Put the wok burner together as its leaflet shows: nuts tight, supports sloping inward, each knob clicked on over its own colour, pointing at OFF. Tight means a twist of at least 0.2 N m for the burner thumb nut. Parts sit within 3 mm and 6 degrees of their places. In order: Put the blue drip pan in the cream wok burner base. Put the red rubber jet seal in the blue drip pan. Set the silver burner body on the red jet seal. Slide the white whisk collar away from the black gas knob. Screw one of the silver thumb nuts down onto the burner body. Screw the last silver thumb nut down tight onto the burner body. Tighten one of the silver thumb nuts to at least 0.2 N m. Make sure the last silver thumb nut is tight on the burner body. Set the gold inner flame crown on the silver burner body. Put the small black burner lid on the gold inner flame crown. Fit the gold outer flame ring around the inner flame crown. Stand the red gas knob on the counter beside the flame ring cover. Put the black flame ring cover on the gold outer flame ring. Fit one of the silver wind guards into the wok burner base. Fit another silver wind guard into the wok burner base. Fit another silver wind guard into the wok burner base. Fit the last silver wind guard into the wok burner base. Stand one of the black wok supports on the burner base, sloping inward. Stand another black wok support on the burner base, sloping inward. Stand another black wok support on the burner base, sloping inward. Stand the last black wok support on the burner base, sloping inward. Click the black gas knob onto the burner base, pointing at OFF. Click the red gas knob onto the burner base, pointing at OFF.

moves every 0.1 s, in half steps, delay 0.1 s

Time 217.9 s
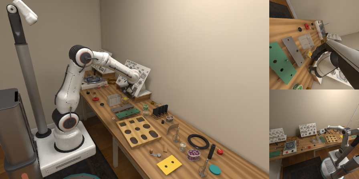C525 R496651544533587537427499568038t521537677i533596678m509596677r486557594l470555584e429548444

B501473499
B501484500
B499494500
hold
hold
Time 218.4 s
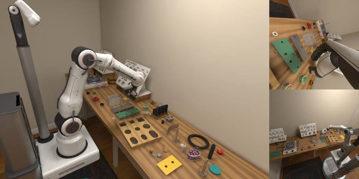C525 R503652534534586537427499568038t521537677i533596678m509596677r486557594l470555584e437547432

hold
hold
hold
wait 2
Rt500498501i500503501m499498500
Rt500486502i498517503m498486491
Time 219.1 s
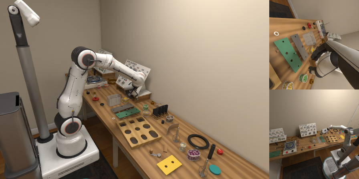C525 R503652533534587537427499568038t521537677i533596678m509596677r486557594l470555584e437547432

Rt500469503i496531503m498473467
Rt501461500i491541498m500469442
Rt500464496i492533495m501483450
Rt500478495i493519495m502496472
Rt500490497m501499489
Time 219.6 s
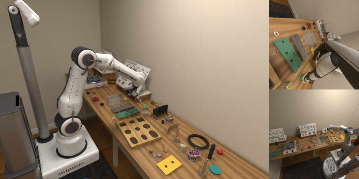C525 R503652533534587537427499568086t522494678i525642678m508561619r486557594l470555584e437547432

Rm500500493
Rm500501495
hold
hold
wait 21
R514502512t500511502i500488502
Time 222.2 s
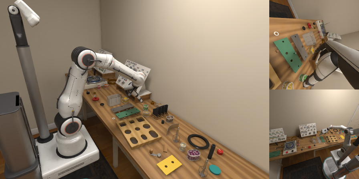C525 R503652533534587537427499568099t522485675i522649676m509562606r486557594l470555584e437547432

R531504525t500516502i500483502
R538508532t500515501i500484501
R538506532t500511500i500488500
R538504532t500510500i500488500
R538504532t500512500i500488500
